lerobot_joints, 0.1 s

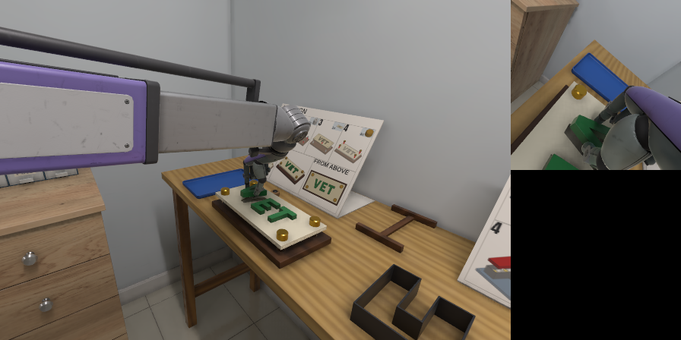R joints -8 82 208 38 -76 -85, 718 208 80, -1 1 -100, 8 100 1, 6, tips 16 36 121, 15 81 123, 7 33 70, -8 29 64, -17 30 57. Torso joints 700. Base. Camera 306 -305 391, 59 73 -36, 78 -62 2
{"j1.pos": -7.9, "j2.pos": 81.6, "j3.pos": 207.9, "j4.pos": 37.8, "j5.pos": -76.2, "j6.pos": -85.0, "grip.pos": 7, "thumb_x.pos": 15.6, "thumb_y.pos": 35.7, "thumb_z.pos": 121.1, "index_x.pos": 15.5, "index_y.pos": 81.5, "index_z.pos": 123.0, "middle_x.pos": 6.9, "middle_y.pos": 32.6, "middle_z.pos": 70.5, "ring_x.pos": -7.8, "ring_y.pos": 28.5, "ring_z.pos": 64.0, "little_x.pos": -17.2, "little_y.pos": 30.4, "little_z.pos": 56.7, "t1.pos": 700.5, "forward.pos": 0.0, "left.pos": 0.0, "turn_left.pos": 0.0}

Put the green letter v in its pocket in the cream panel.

{"j1.pos": -7.9, "j2.pos": 81.0, "j3.pos": 209.4, "j4.pos": 37.7, "j5.pos": -75.7, "j6.pos": -85.2, "grip.pos": 0, "thumb_x.pos": 16.5, "thumb_y.pos": 45.6, "thumb_z.pos": 117.7, "index_x.pos": 16.1, "index_y.pos": 71.3, "index_z.pos": 122.9, "middle_x.pos": 6.9, "middle_y.pos": 32.6, "middle_z.pos": 70.8, "ring_x.pos": -8.1, "ring_y.pos": 28.7, "ring_z.pos": 62.7, "little_x.pos": -16.3, "little_y.pos": 30.5, "little_z.pos": 57.2, "t1.pos": 700.6, "forward.pos": -0.1, "left.pos": 0.1, "turn_left.pos": 0.0}
